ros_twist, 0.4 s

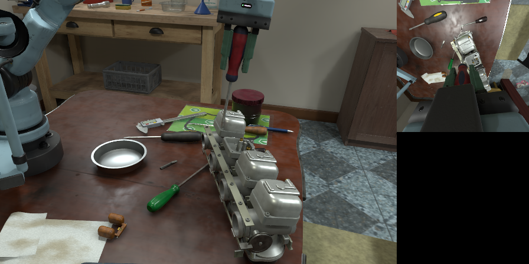R 392 -283 262, -13 0 -99, 80 -59 -10, 32. Camera 26 -741 424, 47 74 -48, 85 -52 3

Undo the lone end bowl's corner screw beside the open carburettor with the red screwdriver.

twist: {linear: {x: 0.003, y: -0.001, z: 0.010}, angular: {x: 0.22, y: -0.03, z: 1.63}}
gripper: {position: 0.022}
